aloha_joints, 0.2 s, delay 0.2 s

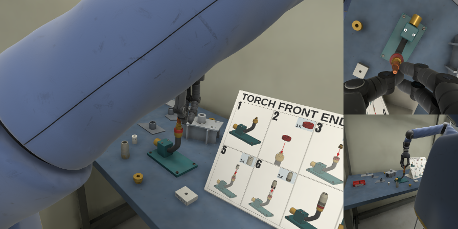R joints 127 18 -106 117 -70 29 157, 605 43 173, 1 0 -100, 85 53 0, 0, tips 0 -6 174, 15 7 176, -15 5 175. Torso joints 555. Camera 177 -515 495, 51 76 -41, 83 -55 2
[2.213, 0.311, -1.850, 2.038, -1.230, 0.502, 2.741, 0.00, 0.000, -0.006, 0.174, 0.015, 0.007, 0.176, -0.015, 0.005, 0.175, 0.555]

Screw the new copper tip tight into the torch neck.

[2.214, 0.311, -1.850, 2.038, -1.230, 0.503, 2.737, 0.10, 0.000, -0.019, 0.177, 0.015, 0.018, 0.178, -0.015, 0.018, 0.178, 0.555]
